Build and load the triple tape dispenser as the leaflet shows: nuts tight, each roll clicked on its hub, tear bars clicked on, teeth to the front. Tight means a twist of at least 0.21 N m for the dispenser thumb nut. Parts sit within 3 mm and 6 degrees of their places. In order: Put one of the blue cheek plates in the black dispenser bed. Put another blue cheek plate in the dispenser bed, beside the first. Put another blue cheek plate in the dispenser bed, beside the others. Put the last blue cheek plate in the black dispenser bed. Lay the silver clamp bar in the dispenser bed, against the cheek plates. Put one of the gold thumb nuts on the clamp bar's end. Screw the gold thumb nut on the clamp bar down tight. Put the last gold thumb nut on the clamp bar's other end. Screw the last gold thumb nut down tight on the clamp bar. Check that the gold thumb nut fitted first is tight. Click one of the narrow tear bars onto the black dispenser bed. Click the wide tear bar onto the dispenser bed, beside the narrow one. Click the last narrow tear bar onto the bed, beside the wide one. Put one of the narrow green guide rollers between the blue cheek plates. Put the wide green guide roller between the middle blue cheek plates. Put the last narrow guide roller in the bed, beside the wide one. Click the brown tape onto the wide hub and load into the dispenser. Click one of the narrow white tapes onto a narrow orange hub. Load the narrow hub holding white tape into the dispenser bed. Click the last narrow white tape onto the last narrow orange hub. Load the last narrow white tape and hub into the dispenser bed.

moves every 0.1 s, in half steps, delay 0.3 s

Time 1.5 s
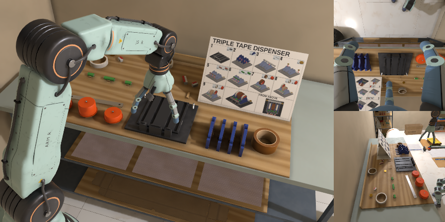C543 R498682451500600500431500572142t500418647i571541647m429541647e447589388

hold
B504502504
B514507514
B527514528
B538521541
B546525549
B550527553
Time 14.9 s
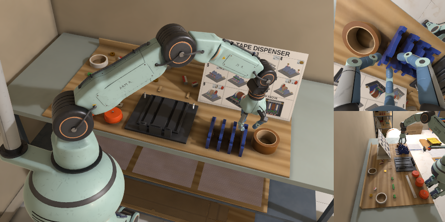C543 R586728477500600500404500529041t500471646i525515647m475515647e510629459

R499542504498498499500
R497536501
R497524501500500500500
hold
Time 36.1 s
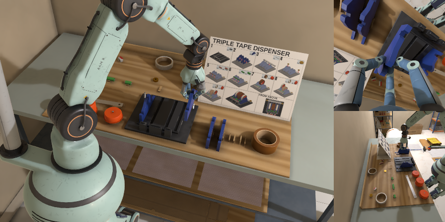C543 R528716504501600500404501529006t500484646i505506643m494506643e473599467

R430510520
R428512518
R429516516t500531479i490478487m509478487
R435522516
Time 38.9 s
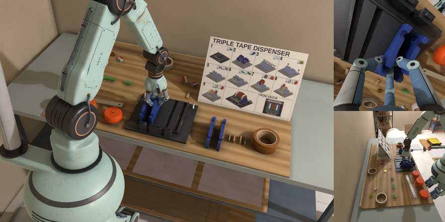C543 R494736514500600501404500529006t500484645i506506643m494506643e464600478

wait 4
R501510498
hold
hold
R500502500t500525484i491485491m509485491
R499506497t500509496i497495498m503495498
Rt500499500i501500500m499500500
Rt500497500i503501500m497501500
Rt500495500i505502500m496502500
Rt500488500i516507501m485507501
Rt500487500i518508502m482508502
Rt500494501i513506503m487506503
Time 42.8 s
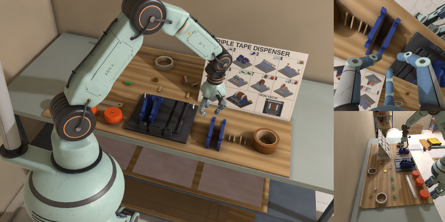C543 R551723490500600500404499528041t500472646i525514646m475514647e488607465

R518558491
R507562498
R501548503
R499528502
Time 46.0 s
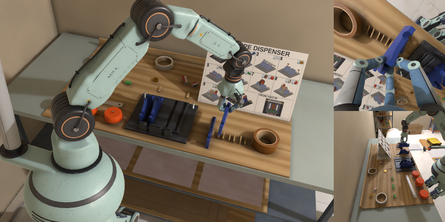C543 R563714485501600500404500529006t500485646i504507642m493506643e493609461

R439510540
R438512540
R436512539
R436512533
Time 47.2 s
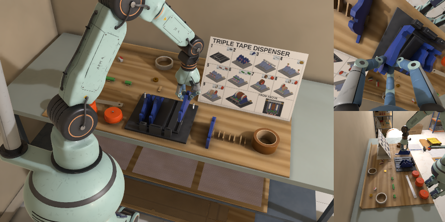C543 R524719505501600500404501529006t500485645i504507642m494507643e472598468

R468548512
R481546506
R491532501
R496514499
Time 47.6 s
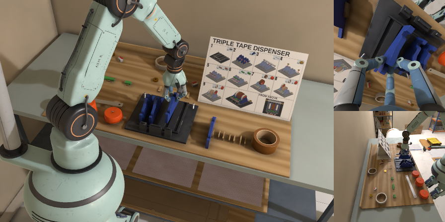C543 R512726509501600500404501529006t500485645i504507642m494507643e468598471

R499504497
hold
hold
hold
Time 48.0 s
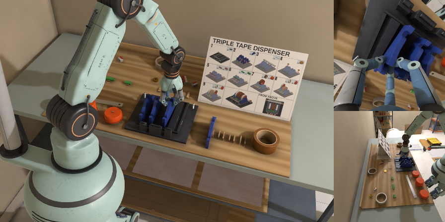C543 R510732509500600500404500529006t500485645i504507642m494507643e470600474

R504500501500494500500
R506500502500488500500
hold
hold
hold
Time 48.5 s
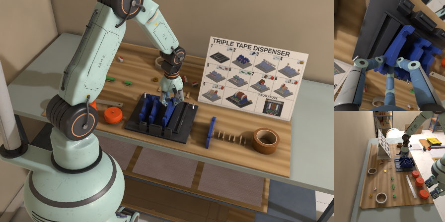C543 R510732509500600500404500528006t500485645i504507642m494507643e470601474

R500502500
R500508500500498500500
R500512500
R500510500
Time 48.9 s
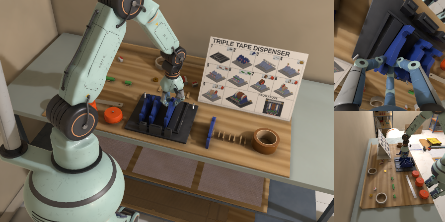C543 R511732509500600500403500524006t500485645i504507642m494507643e470601474

R500508500
R500508500
R500508500
R498510499
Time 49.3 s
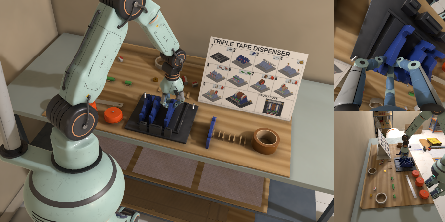C543 R511734509500600500403500523006t500485645i504507642m494507643e471602475

R498510499
Ri480483481
hold
hold
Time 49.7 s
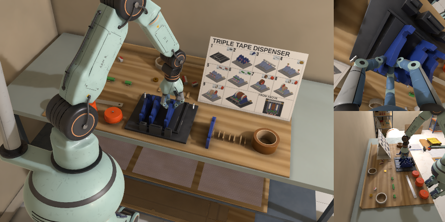C543 R511735509501600501403501523006t500485645i504507642m494507642e472602476

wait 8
R500502500t500514493i489491492m513491491
R500504500t500500499i499500500m501500500
R501506498t500498500i502501500m498501500
Rt500496500i503502500m497502500
Rt500489500i511505501m489505501
R500502500t500487501i514505503m487505502
Rt500491501i515504504m487504503
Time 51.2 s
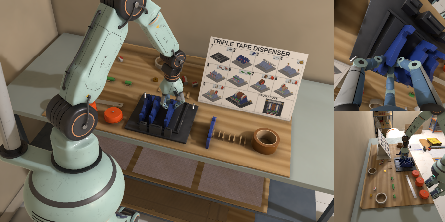C543 R511736509501600501403500523010t500483645i506509642m492508643e472602476

Rt500497501
R500496500i506501502m495501502
R500482500500502500500t500501500
R501466498500504500500
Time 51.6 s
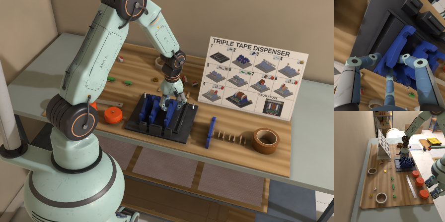C543 R511736509500600500403500523035t500471646i520513645m480513645e472603476

R503450497499508502500
R511442493497508501500
R529458484498506499500
R549480475i501500500m499501500
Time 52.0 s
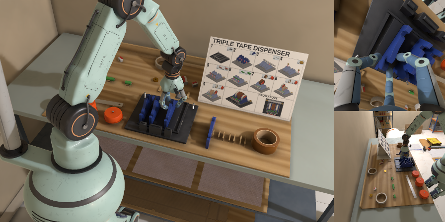C543 R511731509500600501403500525039t500472647i523514647m477514647e470601474

R561496470
R568502468
R569502467
R567500466t500499500
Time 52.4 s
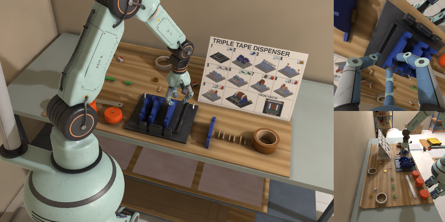C543 R519723505500600500404500529040t500472646i524514647m476514647e469598469

R565500465
R565500465
R567500464
R567502466
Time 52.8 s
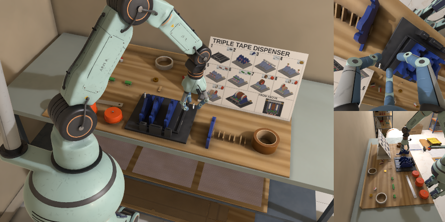C543 R533723497500600500404500529041t500472646i524514647m476514647e477601468

R561512470
R553522476
R530526487
R508526496
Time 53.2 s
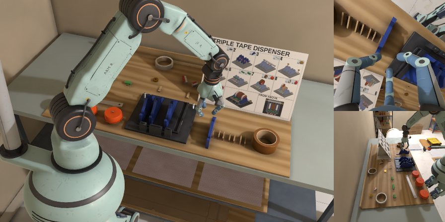C543 R548724490500600500404500529041t500471646i524514647m476514647e485605465

R497516501
hold
R500500500
hold
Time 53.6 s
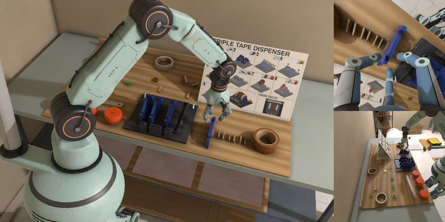C543 R553729487500600500404500529041t500471646i524514647m476514647e491610465

R500502500
R500510500
R498520499
R498532499
R499540497502500501500
R499534497
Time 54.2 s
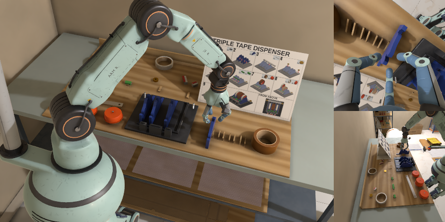C543 R553730487500600500404500529041t500471646i524514647m476514647e492610465

R500522500
R499510502
hold
hold
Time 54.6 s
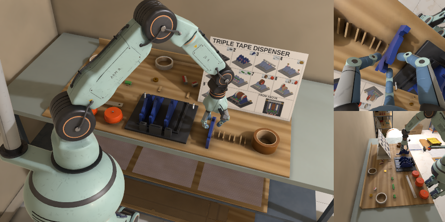C543 R553737487500600500404500529041t500471646i524514647m476514647e495614466

hold
Rt500512500i489494500m511494500
hold
Rt500512500i489494500m511493500
Rt500504500i497498499m503498499
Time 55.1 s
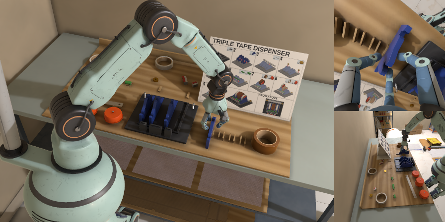C543 R553739487500600500404500529041t500471646i524514647m476514647e495614467

Rt500508496i490494494m510494494
Rt500518490i478487485m522487485
Rt500526483i469482475m531481475
Rt500526483i475482478m525482478
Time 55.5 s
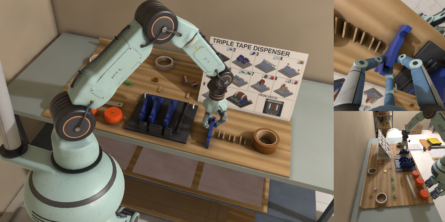C543 R553739487500600500404500529018t500483647i514509647m486509647e495614467

Rt500527483i479483482m521482482
Ri480482482
Rm520481482
Ri481481482
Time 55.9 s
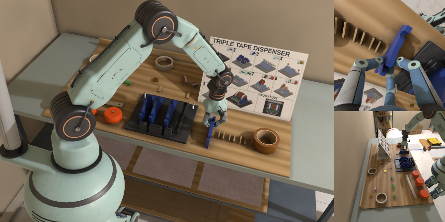C543 R553739487500600500404500529006t500485645i505507642m494507643e495614467

hold
R500490500
R502474501i481480482m519480482
R500458500
R498442499
R489442502i482480482m518480482
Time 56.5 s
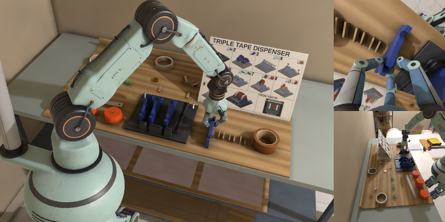C543 R553738487500600500404500529006t500485645i506507643m495507643e495614466

R477454511500498500500
R465470522t500527482i483480483m517480483
R452486530
R445496536
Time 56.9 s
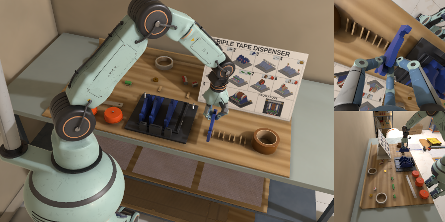C543 R552727487500600501404500529006t500485645i505506643m494506643e490608464

R443502537t500528482i484479484
R441504535m516479484
R440504532
R440504532
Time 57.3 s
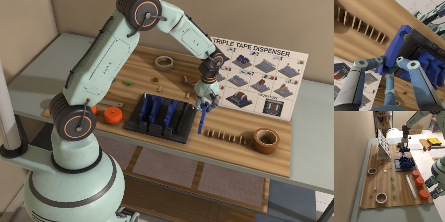C543 R542723494501600501404500528006t500485645i505506643m494506643e483603466

R440504534t500528481i486479484m515479484
R447512530
R464526519
R480532510t500529481i486479485m514479485
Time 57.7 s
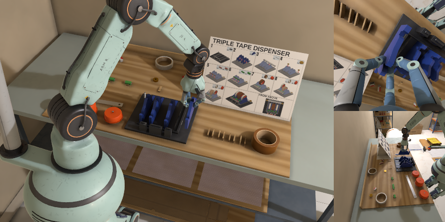C543 R529724501501600500404500528006t500484646i505506643m494506643e476601469

R492530504
R497522501i487479485m513479485
hold
hold
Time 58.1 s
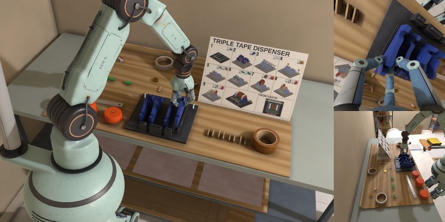C543 R521729506500600500404500528006t500484646i506506643m494506643e474601472

Rt500529480i488478486m512478486
hold
hold
Ri490478486m511478486
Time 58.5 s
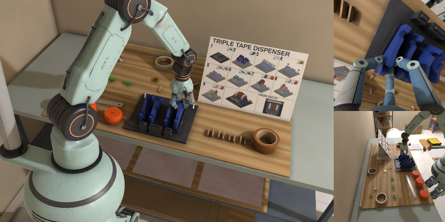C543 R520732506500600501404500528006t500484646i506505643m494505643e475603473

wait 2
R500504500500502500500t500531479i491478487m510478487
R501508498
R501512498500502500500
R500514500
R500512500
R500510500
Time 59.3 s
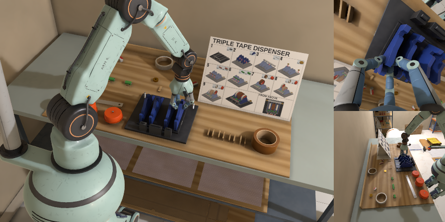C543 R520733506500600501404500529006t500483646i506505643m494505643e476603473

R500510500
hold
R500506500
hold
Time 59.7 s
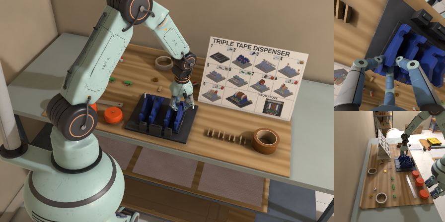C543 R520735506500600501405500530006t500483646i506505643m494505643e477604474

R500506500
R500508500
hold
hold
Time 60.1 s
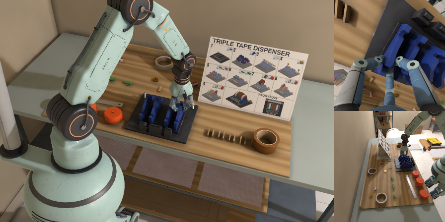C543 R520736506500600501405500530006t500483646i506505643m494505643e477605475

hold
hold
Rt500531478i491479488m509478488
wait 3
R502502501t500517491i494490495m506490495
R502504501t500500501i499500500m501500500
Rt500498500i502501500m498501500
Rt500496500i504502500m496502500
Rt500489500i513506501m486506501
R500502500t500487500i516507502m482508502
Rt500492500m486506502
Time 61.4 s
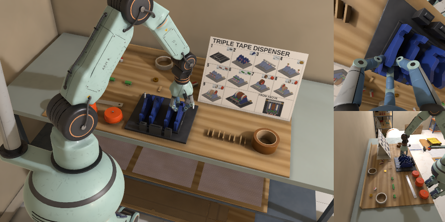C543 R520736506500600501405500530009t500482646i507506644m494506644e477605475

Rt500500501i508503502
R500496500m498501501
R500482500
R499464497t500501500
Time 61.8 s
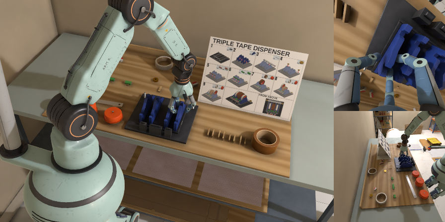C543 R520736506500600501405500530037t500470646i520512645m478513646e477605475

R494448498500498500500
R489442502500496500500t500497499i503502500m497501500
R471456509498486499500t500497500
R455474514498474499500t500494500i505503500m495502500
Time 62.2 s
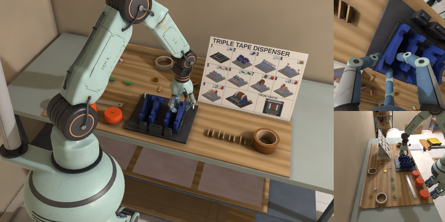C543 R520732506500600501405500530039t500473647i524513647m476514646e475603473

R444486516499468502500m496502500
R439492517499468502500t500494500i505503500m495503500
R437496516500468500500
R435496518500468500500t500495500i505503500m495503500
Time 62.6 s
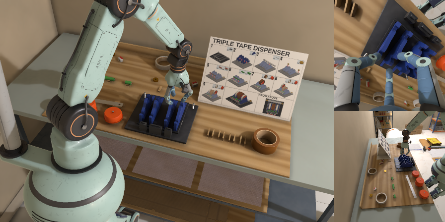C543 R514722507501600500402501519045t500470647i527515647m473515646e468597470

R437496518499468502500t500496500
R437496516499468502500t500495500i505503500m495503500
R435496516501468503500t500495500
R435496518502468501500t500495500i505503500m495503500
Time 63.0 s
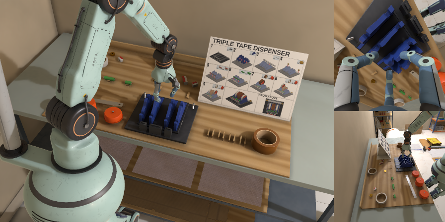C543 R501721511501600500400501495057t500464647i531518647m469518647e460594469

R436498520500468500500t500495500i504503500m496503500
R438498521499468502500t500495500i505503500m495503500
R437500518499468502500t500495500i504503500m496503500
R435502518502468501500t500495500i505503500m495503500
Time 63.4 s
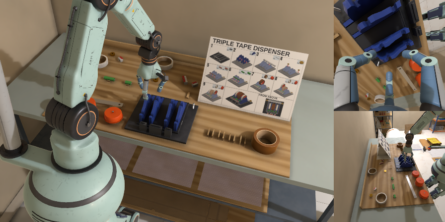C543 R486720515501600500405501470068t500458647i536521647m464521647e454592468

R435508518502468501500t500495500i505503500m495503500
R435512518499468502500t500495500i505503500m495503500
R435512518499468502500t500495500i505502500m495503500
R433510517499468502500t500495500i505502500m495503500
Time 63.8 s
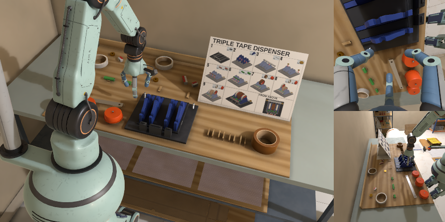C543 R473720519501600500415501448080t500452647i541524647m459524647e449591469

R433510515500468500500t500495500i505502500m496502500
R435512516502468501500t500495500i505503500m495503500
R437512516501468503500t500495500i504503500m496502500
R437512518499468502500t500495500i504503500m495503500
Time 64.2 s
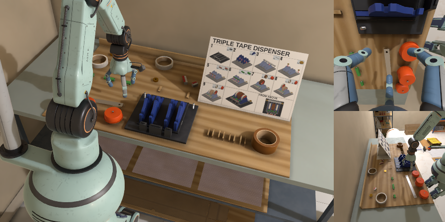C543 R458723523500600500430500428093t500446647i547527647m453527647e445592472

R435510518499468502500t500495500i504503500m496503500
R435510518501468503500t500496500i504502500m496502500
R435510516502468501500t500495500i505503500m495503500
R438512515500470500500
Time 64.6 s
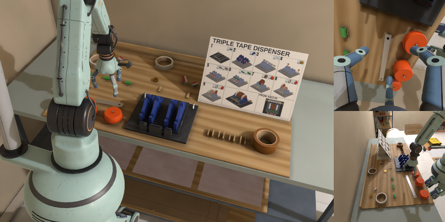C543 R444725527500600500450500413104t500440647i552530647m448530647e440593475

R451510513499476502500t500496500i504502500m497502500
R470506509501484503500m498501500
R486502504
R496500501500498500500
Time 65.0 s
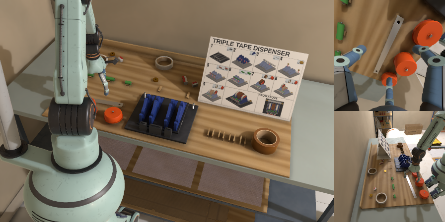C543 R430728531501600500472500404116t500434647i557533647m443533647e435595480

hold
hold
hold
Rt500498500i502501500m498501500
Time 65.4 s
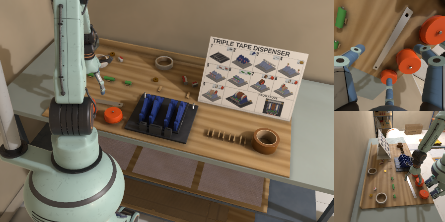C543 R426728532500600500479500402120t500432647i559534647m441534647e433596481

Rt500493500i506503500m494503500
Rt500489500i510506500m490506500
Rt500489500i510506500m490506500
hold
hold
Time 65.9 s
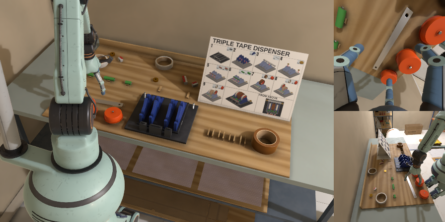C543 R426728532500600500479500402129t500428647i563536647m438536647e433596481

Rt500499500
hold
R500502500t500505500i496497500m504497500
R500508500
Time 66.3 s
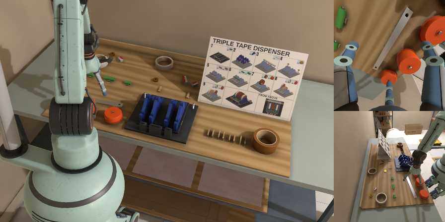C543 R426728532500600500479500402142t500418647i571541647m429541647e434596481

R499514497t500510500i491495500m508495500
R499520497t500510499i491495499m509495499
R499526497t500509499i491495499m509495499
R501530498t500507499i491495499m509495499
R502530501t500506500i490495500m510494500
